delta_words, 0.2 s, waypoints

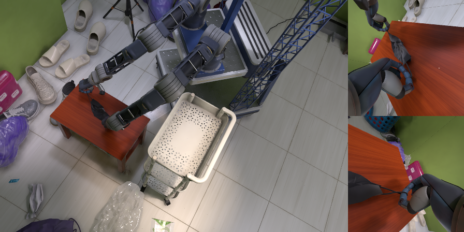R -257 1462 774, 0 100 0, -100 0 -9, 0, tips 15 32 91, 16 42 92, 5 38 53, -9 37 47. L -100 1462 573, 18 97 -15, 74 -24 -63, 0, tips 15 -30 91, 17 -41 91, 6 -38 54, -8 -35 48. Camera 1842, 14 90 41, 99 -16 0

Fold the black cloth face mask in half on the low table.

R left 2 up 6 away 2 tipaway 0t501507497i502493496m500499501r500500500 L up 2 open 1t500496498i499503498m500500500r500501501
